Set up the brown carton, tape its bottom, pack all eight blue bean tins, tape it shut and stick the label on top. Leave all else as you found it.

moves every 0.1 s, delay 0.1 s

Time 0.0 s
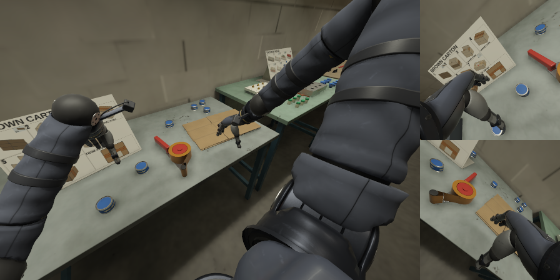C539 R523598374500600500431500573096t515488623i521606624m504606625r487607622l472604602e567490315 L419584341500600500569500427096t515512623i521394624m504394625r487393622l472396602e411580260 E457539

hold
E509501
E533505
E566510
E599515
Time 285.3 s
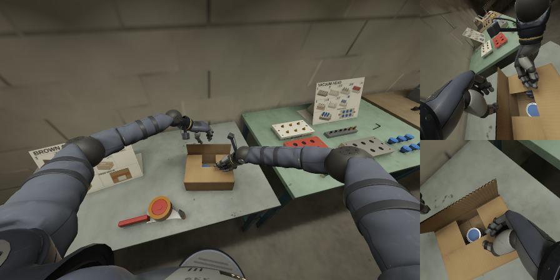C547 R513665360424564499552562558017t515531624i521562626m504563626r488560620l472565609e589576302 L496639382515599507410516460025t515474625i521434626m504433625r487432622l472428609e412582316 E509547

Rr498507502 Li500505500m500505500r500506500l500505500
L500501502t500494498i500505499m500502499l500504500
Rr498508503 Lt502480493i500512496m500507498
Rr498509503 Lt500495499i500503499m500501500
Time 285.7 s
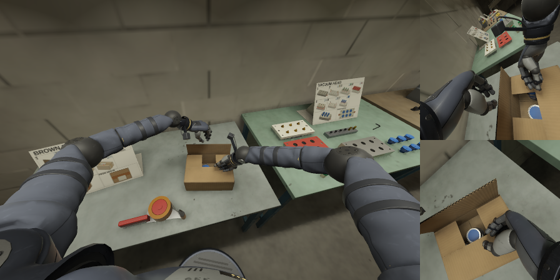C547 R513665360424565499552562558017t515531624i521562626m504563626r488559620l472564609e589577302 L496639383516598507411517458009t515465624i521442625m504440625r487439622l472437609e412582315 E509547

Rr498510503 L500500500t501491497i500504498m500502499
R499505497 L500501502t499509503i500495502m500498501
R499498497r498510503 L503502511
R499489497r498510502 L506503520
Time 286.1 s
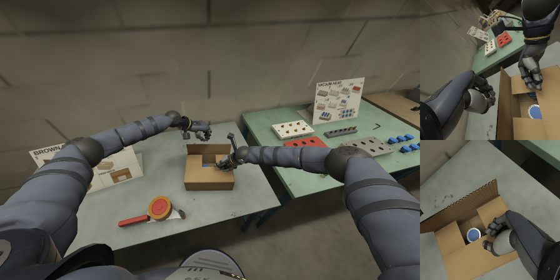C547 R513665360424565499552562559017t515531624i521562626m504563626r488562622l472565609e589576302 L496639383516598507411517458003t515460623i521444625m504441625r487440622l472438609e412582316 E509547

R500479496e509485500 L507503521t500503501e519500509
R501472494e512480500 L506504516
R502471491r499503500e514480498 L503512508501499500500
R500472487r500501500 L500522500
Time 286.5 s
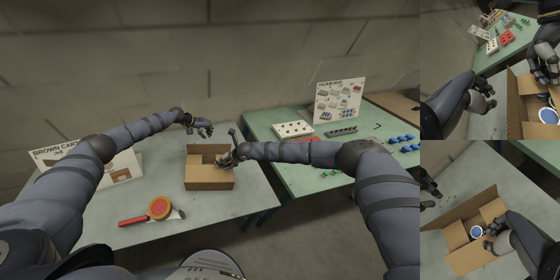C547 R513655358423564499552563558017t515531624i521562626m504563626r486568623l472565609e593571302 L499640391516598507411517458010t515466625i521441626m504441625r487440622l472438609e419582318 E509547

R500476479r500499500 L499526498
R500481470r501497499 L500524498
R500490463r501495499 L500515498
R499501459r501495499e514503491
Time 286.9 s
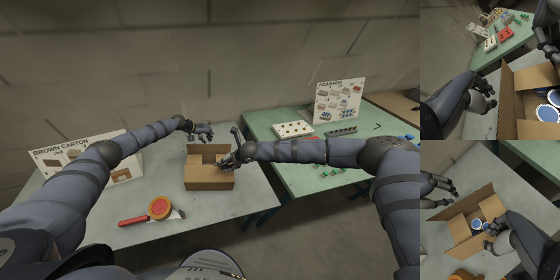C547 R514646347423564499552563558017t515531624i521562626m504563626r486567622l472565609e600565299 L499651390516598507411518457010t515466625i521441626m504441625r487440622l472438609e423588317 E509547

R495518464e505518493
R492533473e501537490
R490543478e497550486
R492547481e494549484
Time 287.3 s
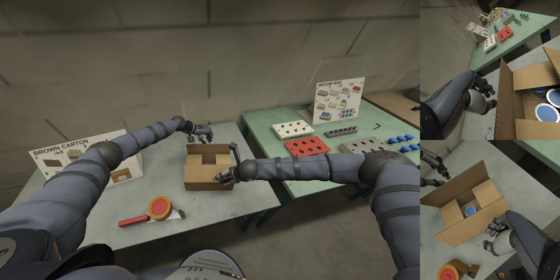C547 R511655334423564499552563558017t515531624i521562626m504563626r487563622l472565609e603573296 L498651390516598508411518457010t515466625i521441626m504441625r487440622l472438609e423588317 E509547

R492546483e491547483
R493542487e490541483
R495534498
R497523509 L500500499
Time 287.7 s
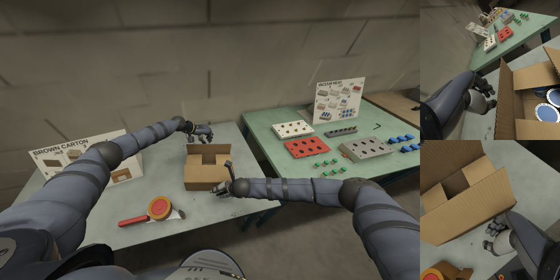C547 R508674327423564498552563558017t515531624i521562626m504563626r487563622l472565609e600593289 L498651390516598508411518457010t515466625i521441626m504441625r487440622l472438609e422588317 E509547

R499513512 L500501493
R500507509 L500502486
L500503480
R500500502 L501506475
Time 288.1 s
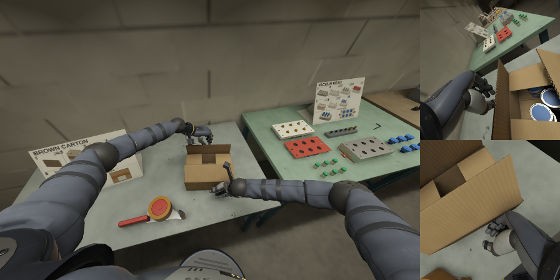C547 R507680331423564499552563558016t515531624i521561625m504563626r487563622l472565609e596597288 L498651386516598508411518457010t513466624i521441626m504441625r487440622l472438609e420588316 E509547

L501511474
L501515475t504502500e488501494
L501520477t505502501
Ri501502500 L501523480t507504501
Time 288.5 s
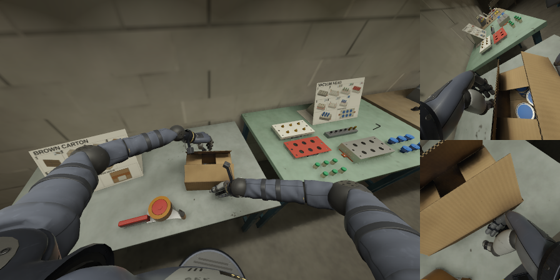C547 R507680331423564499552563558016t515531624i521561625m504563626r487563622l472565609e596597289 L499655377516598509411518457006t510462623i521441626m504441625r487440622l472438609e414588313 E509547

L501526483t508505502
L501528487t508506502
L501527491t508506502
Ri500503500 L500521495t507507502
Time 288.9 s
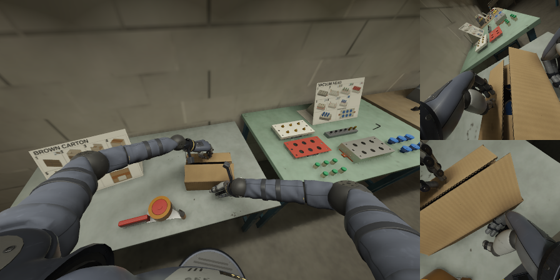C547 R507680331423564499552563558016t515531624i521561625m504563626r487563622l472565609e596597289 L499664371516598508411518457007t514463623i521441626m504441625r487440622l472438609e413592311 E509547

L500502500
L500484503
L500475510t502505501
Ri501503501 L499475515t501505501
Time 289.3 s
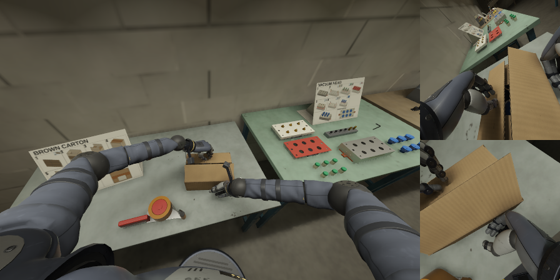C547 R507680331423564499552563558016t515531624i521562625m504563626r487563622l472565609e596597289 L499662372516598508411518457010t519466624i521441626m504441625r487440622l472438609e413592311 E509547

R503496501 L498475518t499504501
R506490498 L495474517t498503501e499486507
R513475492 L488469511t497500500e490481504
R519463486 L480462504t497496499
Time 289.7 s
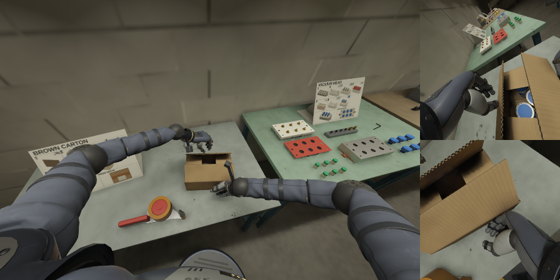C547 R509677330423564499552563558018t515531624i522564626m504563626r487563622l472565609e597596288 L497651378516598508411518457014t518470626i521441626m504441625r487440622l472438609e413587313 E509547

R525461485501499499500i499498500e533474491 L474463495t497496499
R528466487502498499500e532473489 L471469489500498500500
R532474494504496499500e530475486 L466479484500496500500
R535482500505495498500e529478483 L462487480499496500500t500499500
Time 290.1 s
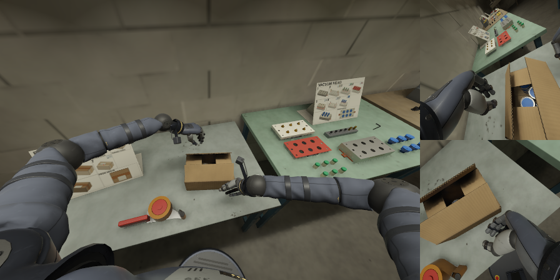C547 R520661325424565500552561560017t515531624i521563626m504563626r487563622l472565609e611586285 L486636376516598509412518455011t515467625i521441626m504441625r487440622l472438609e402579310 E509547

R538488502506494497500e527479481 L458493475499495500500
R540490504506493497500 L457495472500494500500
R541491505507493497500 L456496470500494500500
R540492504507494497500 L458497471499494500500
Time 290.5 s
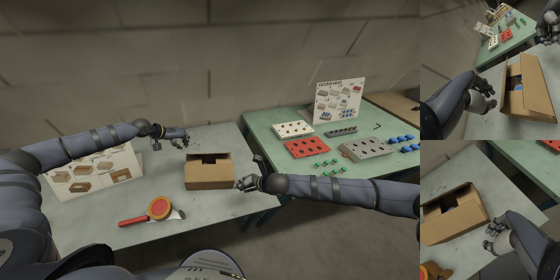C547 R537656326427568499548553570017t515531624i521562626m504563626r487563622l472565609e622576276 L467633365515598510416518448010t515466625i521441626m504441625r487440622l472438609e386573297 E509547

R532494504506495498500 L466498476499495500500
R523496503504496499500e510487489 L476499483500497500500
R513498502502498499500e504492496 L487500492500498500500
hold
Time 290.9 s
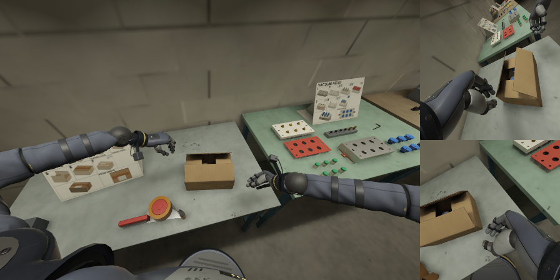C547 R549653328429570499544546577017t515531624i521562626m504563626r487563622l472565609e629570269 L454632356514598511420518443010t515466625i521441626m504441625r487440622l472438609e375567284 E509547

hold
hold
hold
hold
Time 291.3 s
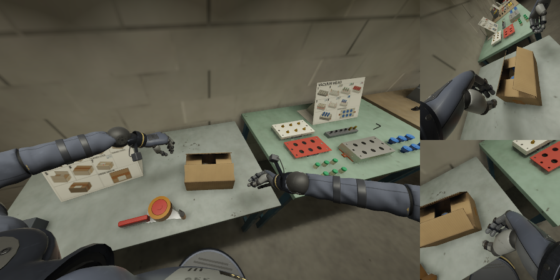C547 R550653328429571499545545577017t515531624i521562626m504563626r487563622l472565609e630569268 L454632356514598511420518442010t515466625i521441626m504441625r487440622l472438609e375567283 E509547

hold
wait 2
Rt500498500i500504500 L500499499
Rt500483503i501521501m499511501r500505501l500501500
Rt500458498i501540496m499534498r500521501l498512501
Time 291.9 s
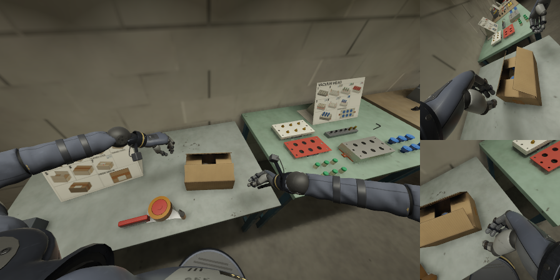C547 R550653328429571499545545577017t515531624i521563626m504563626r487563622l472565609e630569268 L454632356514598510420518443010t515466625i521441626m504441625r487440622l472438609e375567283 E509547

Rt500443487i500553487m500554490r500542497l496533496 L500500500
Rt499451481i499544483m500553483r500556486l494547484
Rr501546482l498541479
Rt500489491i500513491m500515490l499527480
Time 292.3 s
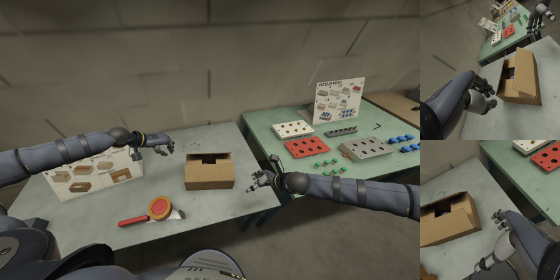C547 R550653328429571499545545577096t515476616i521617616m504615618r487604620l468597606e630569268 L454632356514598511420518443010t515466625i521441626m504441625r487440622l472438609e375567283 E509547

Rt501496496m500505496l503513488
Rr500503497l502506493
Lt504498500i500495501m500499500
Lt527489497i502472502m500488504r500494501l500499500
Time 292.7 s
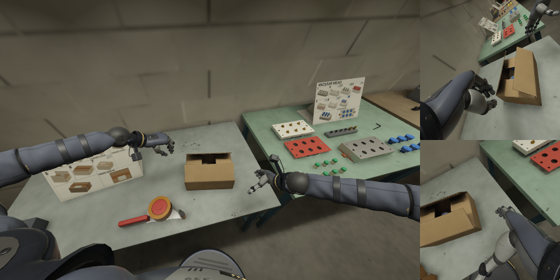C547 R550653328429571499545545577096t515464607i521630607m504630609r488630605l469624585e630569268 L454632356514598511420518443010t515466625i521441626m504441625r487440622l472438609e375567283 E509547

Lt545471484i504441491m499457505r498475503l496488501
Rt500500499 Lt544455468i505432478m500430493r497447498l491470496
Lt521447458i504447472m501426476r496434484l487456487
Lt498457464r498447477l490455478
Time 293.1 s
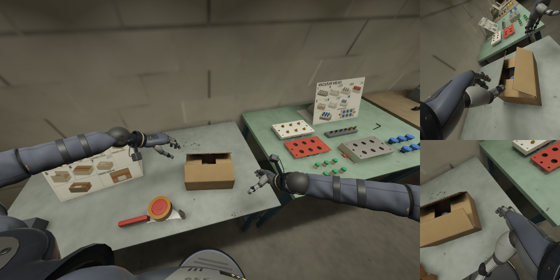C547 R550653328429571499545545577096t515464607i521630607m504630608r488631604l470623585e630569268 L454632356514598511420518443033t560440611i525386620m503398631r485413626l468425610e375567283 E509547

Lt492476479i500489490r499468478l496469480
Lt494492493i500499499m500496496l501487489
Lt500500499i498517510m500509507r500498498l502497496
Lt502503503i497541514m500533514r501520512l502508506
